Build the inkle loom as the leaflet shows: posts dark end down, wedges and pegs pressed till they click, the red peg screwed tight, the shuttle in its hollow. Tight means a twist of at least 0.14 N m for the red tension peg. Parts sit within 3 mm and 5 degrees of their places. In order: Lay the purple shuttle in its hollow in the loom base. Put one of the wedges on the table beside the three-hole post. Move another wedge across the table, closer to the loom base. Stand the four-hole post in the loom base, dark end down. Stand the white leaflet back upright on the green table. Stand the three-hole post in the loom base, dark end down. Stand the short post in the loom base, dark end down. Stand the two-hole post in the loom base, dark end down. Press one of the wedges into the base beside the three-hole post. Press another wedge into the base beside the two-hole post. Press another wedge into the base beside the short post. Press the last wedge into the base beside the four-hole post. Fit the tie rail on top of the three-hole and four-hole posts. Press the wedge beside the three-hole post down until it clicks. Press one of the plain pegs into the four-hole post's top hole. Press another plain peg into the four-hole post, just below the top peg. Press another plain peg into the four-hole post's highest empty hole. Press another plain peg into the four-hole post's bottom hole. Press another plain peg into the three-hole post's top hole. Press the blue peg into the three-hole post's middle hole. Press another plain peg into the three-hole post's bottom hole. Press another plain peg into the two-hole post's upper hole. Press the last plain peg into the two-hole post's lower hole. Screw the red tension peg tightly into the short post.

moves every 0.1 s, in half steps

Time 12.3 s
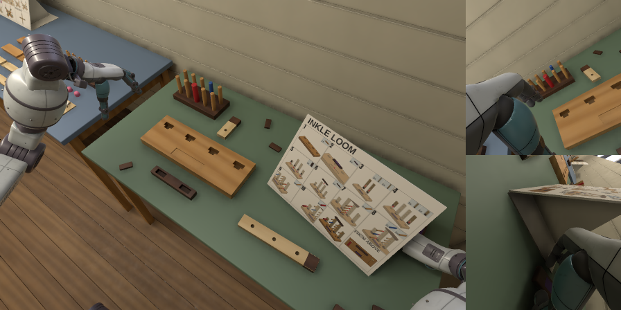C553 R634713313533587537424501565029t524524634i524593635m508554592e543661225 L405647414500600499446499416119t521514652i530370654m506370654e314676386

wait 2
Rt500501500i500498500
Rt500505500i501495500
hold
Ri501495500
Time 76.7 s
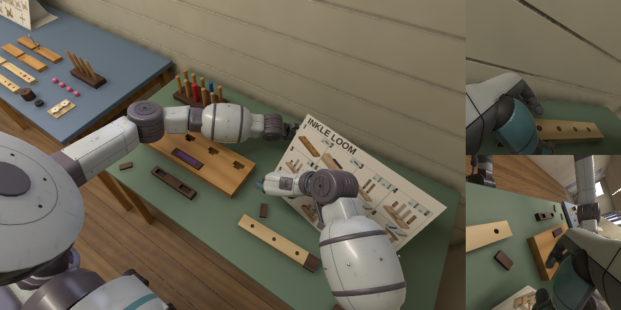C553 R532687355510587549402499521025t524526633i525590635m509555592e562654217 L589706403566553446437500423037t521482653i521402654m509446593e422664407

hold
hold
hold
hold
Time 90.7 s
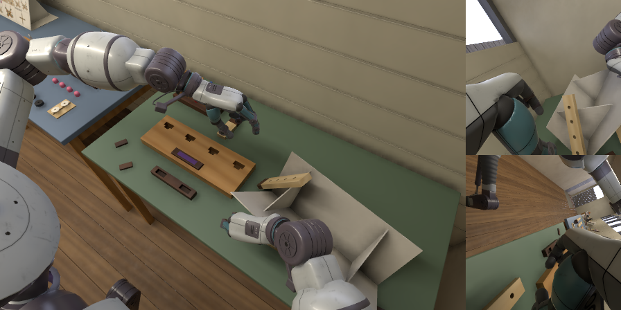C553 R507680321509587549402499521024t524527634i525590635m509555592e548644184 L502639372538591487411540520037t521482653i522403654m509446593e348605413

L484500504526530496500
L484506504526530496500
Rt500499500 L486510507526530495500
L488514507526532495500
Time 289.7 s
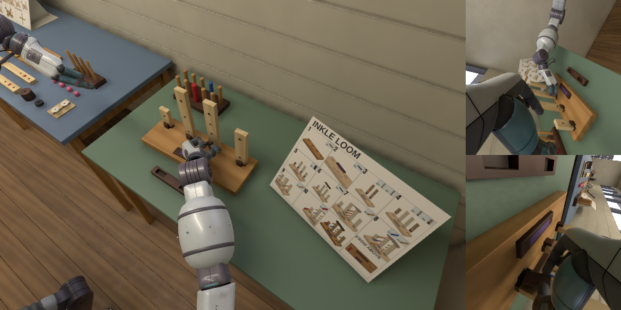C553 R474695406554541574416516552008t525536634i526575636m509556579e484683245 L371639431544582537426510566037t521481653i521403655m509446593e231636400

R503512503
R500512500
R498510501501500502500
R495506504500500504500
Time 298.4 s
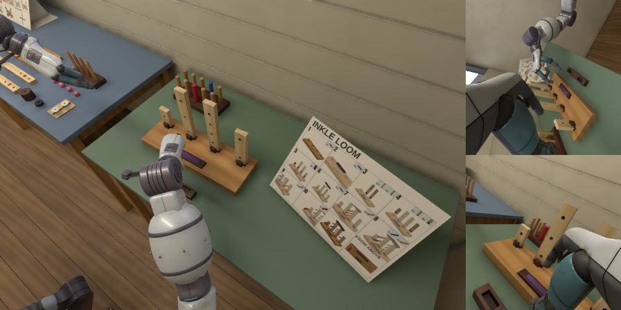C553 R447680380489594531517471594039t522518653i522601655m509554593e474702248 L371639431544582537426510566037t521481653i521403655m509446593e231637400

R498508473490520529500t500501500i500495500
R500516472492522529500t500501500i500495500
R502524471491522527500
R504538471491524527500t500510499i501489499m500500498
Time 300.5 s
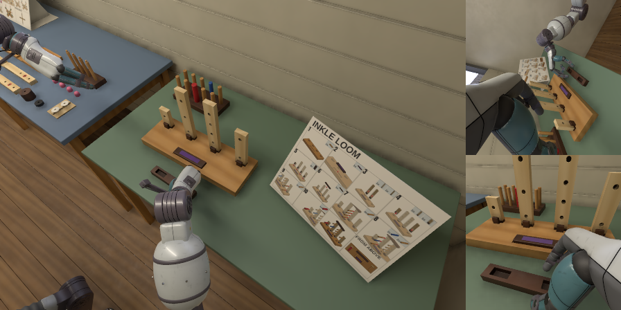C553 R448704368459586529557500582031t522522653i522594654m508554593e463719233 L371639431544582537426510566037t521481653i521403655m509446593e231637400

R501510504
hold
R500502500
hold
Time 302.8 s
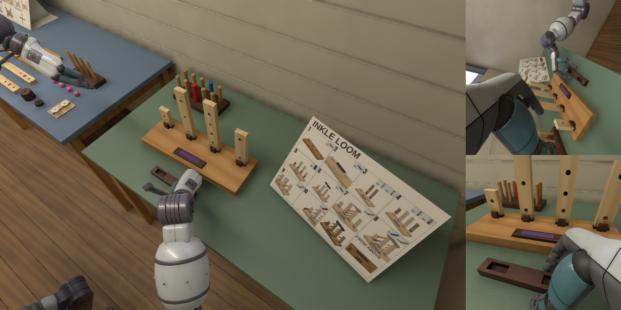C553 R448709368459586529557500582031t522522654i521594654m508554593e461721232 L371639431544582537426510566037t521481653i521403655m509446593e231637400

Rt499499500
hold
R498500501
R498498501
R500496500t499499499
hold
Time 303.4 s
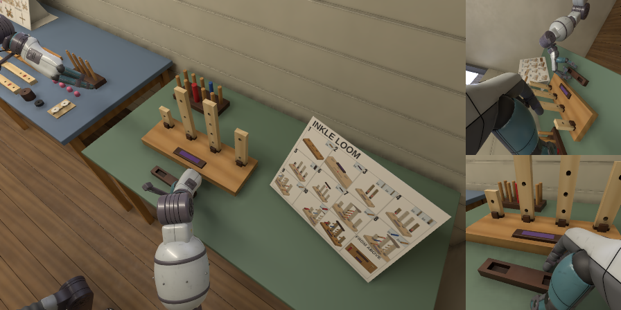C553 R447709368459587529557500582032t521521653i521594654m508554593e461721232 L371639431544582537426510566037t521481653i521403655m509446593e231637400

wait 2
Rt500503500i500498500
Rt500505501i500496501
hold
Rt500504500i500496500
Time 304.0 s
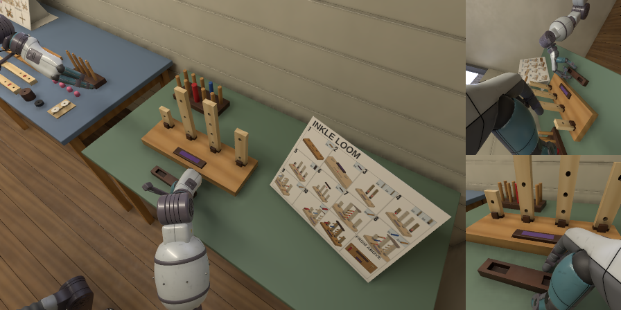C553 R448709368459586529557500582027t521525653i522591655m508554593e461721232 L371639431544582537426510566037t521481653i521403655m509446593e231637400

Rt500505500i501494500
Ri501493500
Rt500504500
Rt500504500i500494500
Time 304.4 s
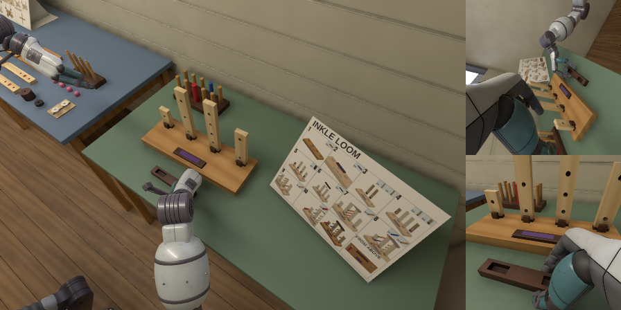C553 R448709368459586529557500582020t521529653i523586655m508554593e461721232 L371639431544582537426510566037t521481653i521403655m509446593e231637400

Rt500504500i501493500
Rt500504500i500498500
Rt501508498i502490497m500500499
Rt502519495i503481494m500500496
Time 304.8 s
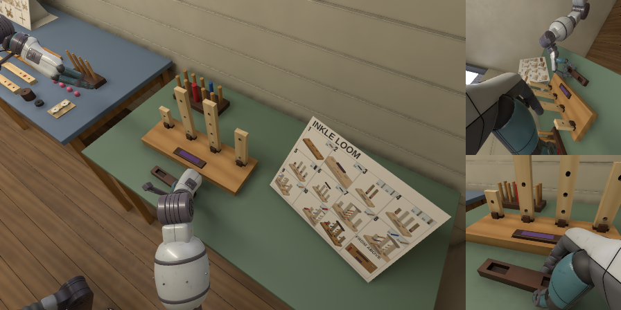C553 R448709368459586529557500582016t521532654i523582655m508554593e461721232 L371639431544582537426510566037t521481653i521403655m509446593e231637400

Rt503528491i505471490
Ri504473490m500500496
Rt502528491i504472490m500500496
R500498500m500500496
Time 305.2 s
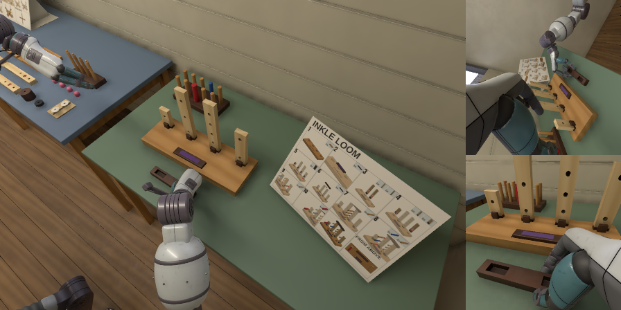C553 R448709368459587529557500582014t521533653i523581655m508554588e461721232 L371639431544582537426510566037t521481653i521403655m509446593e231637400

R500482500t503527491m500500496 L507492491503506501500
R499462498503500501500m500500496 L516480481503514503500
R501450485510498505500 L527468469506522504500
R501452468521496509500m500500496 L535460461508528505500
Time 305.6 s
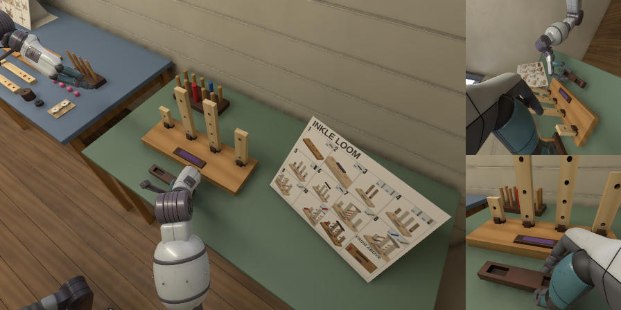C553 R447703368458585531557499582014t521533653i523581655m508554583e462720232 L374636428546582535431507572037t521481653i521403655m509446593e234634402

R501464452528494513500 L542452452511534507500
R499476447533494515500 L544446447511538507500
R499486445537494518500t504527492m500501498 L546448446511538507500e572466544
R499490445537494518500 L546450446511538507500
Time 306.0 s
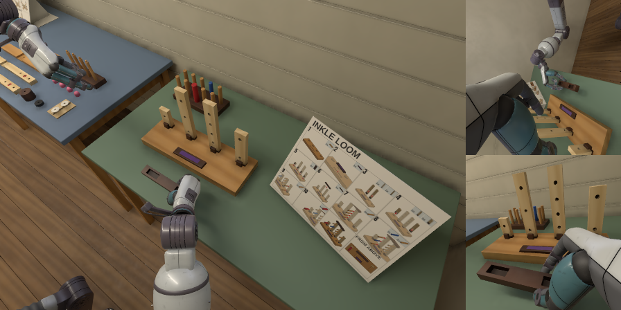C553 R447696358449573546554486583014t521533653i523581655m509554580e456725216 L382625418551581530451499587037t521481653i521403655m509446593e246627410

R499488447537494518500 L546458446510538505500
R499484451537494520500 L544460445509540501500
R499476458536494523500 L542468446507540497500
R499470464534494523500 L542474446509540495500
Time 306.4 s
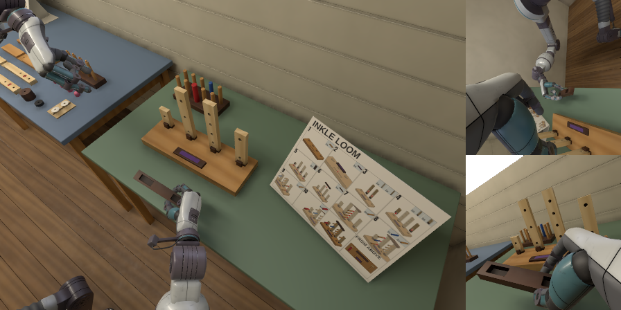C553 R446692349439553559554473580014t521533653i523581655m509555579e445731200 L391618406557580520477492597037t521481653i521403655m509446593e260621416

R500460472533494524500 L542480446507538491500e549478516
R500450477531492527500 L540486447507538489500
R501440485528492530500 L536490448503538486500
R501432491526492531500 L534496449503538484500
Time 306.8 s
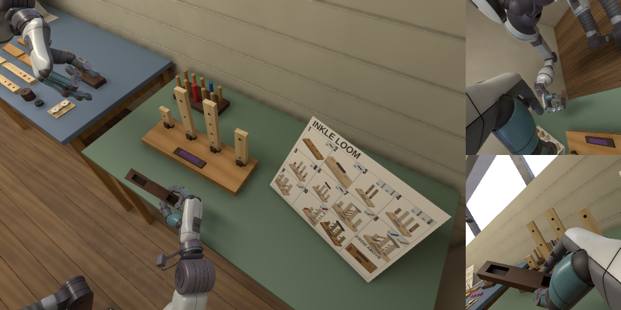C553 R446681344429528565556466576014t521533653i523581655m509555579e438735198 L400614395567574507503488599037t521481653i521403655m509446593e270618420

R500424500525492531500 L533500451502536482500
R500418504525492531500 L533504451502536482500e534504511
R500410511523492534500 L532506454501536480500e533502509
R499406515522492535500 L531508452499536481500e533504509
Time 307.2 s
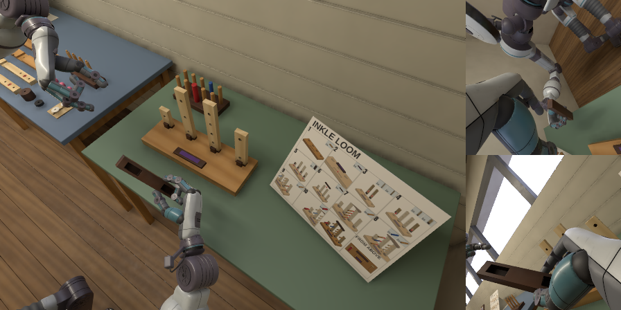C553 R446664345423501563559466573014t521533653i523581655m509555579e434740207 L407614384575565490526485595037t521481653i521403655m509446593e277619422

R500406517520492535500 L530508455499536481500
R500406517519492533500 L532510454499536481500
R499418515518492530500 L534510453500536478500
R498430511515494524500t505528492m500501500 L533510451500536478500e548510510
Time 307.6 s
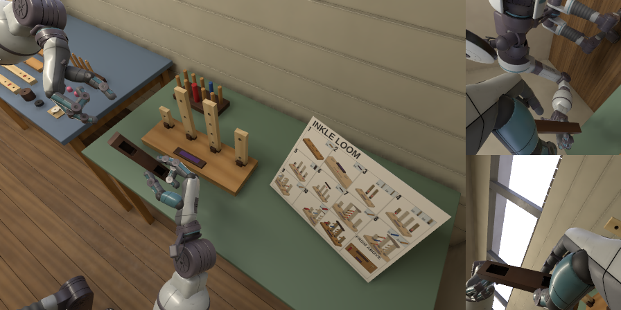C553 R446644348421476557562471573014t521533653i523581655m509555579e435741221 L413615374578555471546480586037t521481653i521403655m509446593e285621424

R497448510511496517500 L535512451499536481500e553510510
R498462505507498512500 L540512449499534481500
R499480503504500509500 L546518451501526485500e570528510
L547522455500518489500e572544509
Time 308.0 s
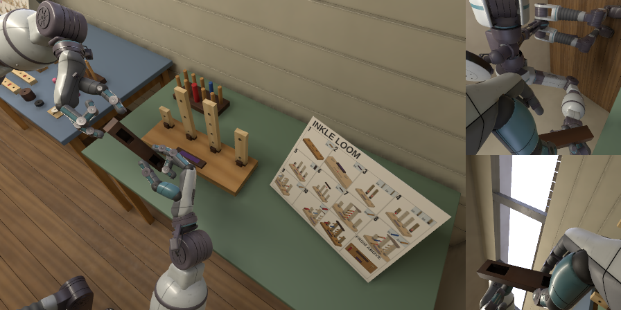C553 R445636349423466554563473573015t521533653i523581655m509556579e435741226 L420617364577545455560473575037t521481653i521403655m509446593e298624426

L540520466500510494500e569548506
R500500500 L531516475
L517510489
hold
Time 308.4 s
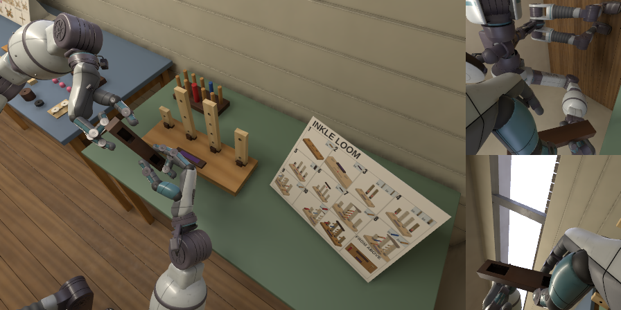C553 R446636349424465554564473572015t521533653i523581655m509556579e434741226 L428621358575543450564471571037t521481653i521403655m509446593e308631427

hold
hold
L500500500
L503502497
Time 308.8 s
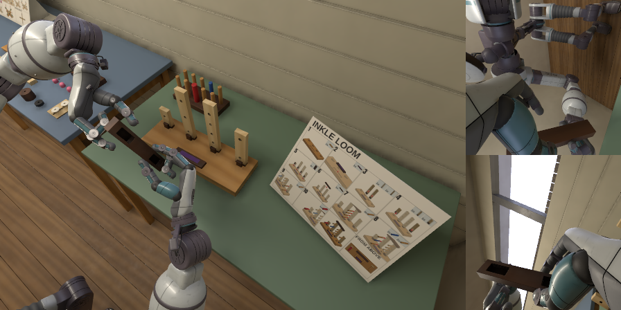C553 R446635349424465554564473572015t521533653i523581655m509556579e434741226 L428621358575543450564471571037t521481653i521403655m509446593e308631427

L509502495500502500500
L515504490
L523506487499502503500
L528510483
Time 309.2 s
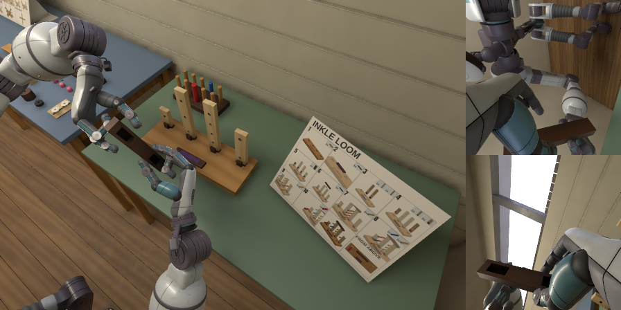C553 R446635349424465554564473572015t521533653i523581655m509556579e434741226 L430622356575543449565472571037t521481653i521403655m509446593e311631427

L531510480498502501500
L529512481e527500498
L523512483
L517510487
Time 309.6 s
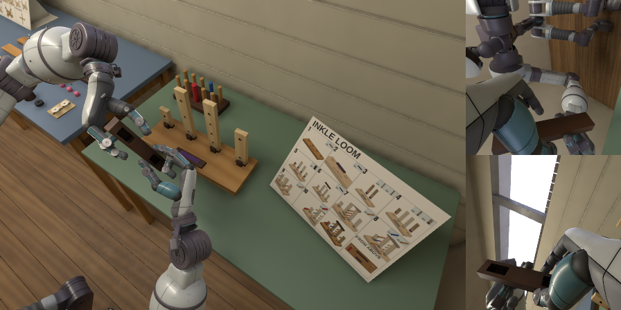C553 R446636349424465554564473572015t521533653i523581655m509556579e434741226 L436624352574543448566473570037t521481653i521403655m509446593e317631427

L512506491500500500500
L509504495
hold
hold
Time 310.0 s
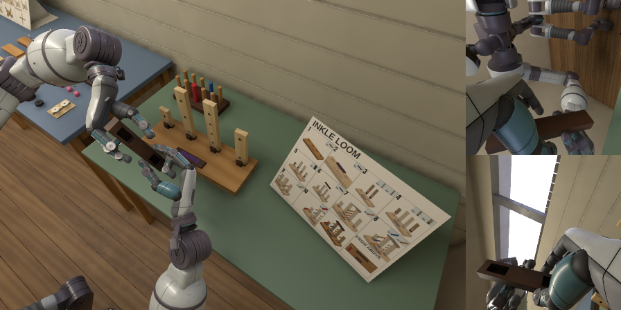C553 R446636349424465554564473572015t521533653i523581655m509556579e434741226 L438625351574543448566473570037t521481653i521403655m509446593e319632426

hold
Lt500499500i500502500
Lt500495500i500505500
Li500505500
Lt500495500i500505500
